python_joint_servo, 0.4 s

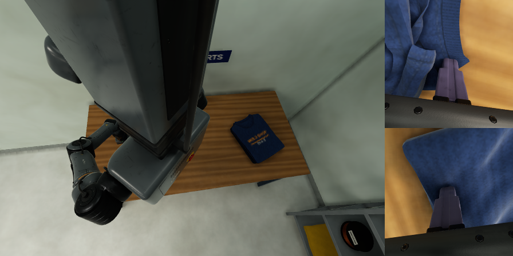R joints 54 43 -112 99 -45 -32 88, 296 -228 28, 0 0 -100, -76 65 0, 0. L joints 60 -7 -120 54 -53 -10 116, 405 -31 15, 0 0 -100, 64 77 0, 0. Torso joints 611. Base. Camera -174 143 1271, 20 -40 -89, -82 -57 8
right.servo_j([0.948, 0.758, -1.954, 1.731, -0.784, -0.554, 1.538])
right.gripper.move(0.000)
left.servo_j([1.053, -0.125, -2.099, 0.935, -0.917, -0.168, 2.017])
left.gripper.move(0.000)
torso.move(0.611)
base.move(0.000, 0.000, 0.000)

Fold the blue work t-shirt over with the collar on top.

right.servo_j([0.938, 0.749, -1.955, 1.712, -0.770, -0.550, 1.526])
left.servo_j([1.046, -0.128, -2.103, 0.921, -0.908, -0.165, 2.010])
